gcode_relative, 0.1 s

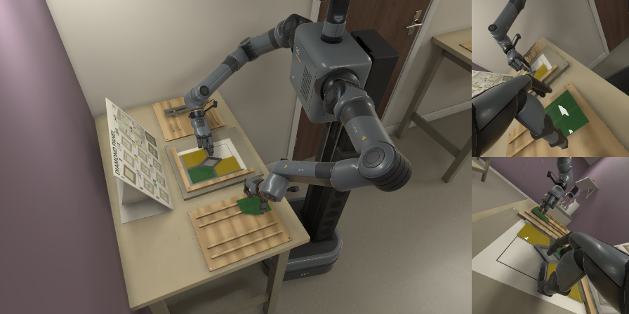R 474 -71 33, -2 25 -97, -8 96 25, 38, tips 16 9 124, 27 83 125, 6 44 75, -13 40 66. L 332 238 51, 10 -1 -99, -20 98 -3, 95, tips 16 9 123, 29 -101 125, 6 -103 125, -13 -40 66. Base. Camera 538 942 1061, -12 -67 -73, -98 18 0

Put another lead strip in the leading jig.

T1 G91 G1 X-3.1 Y-2.8 Z-0.1 A0.0 B0.0 C0.0 S36.8
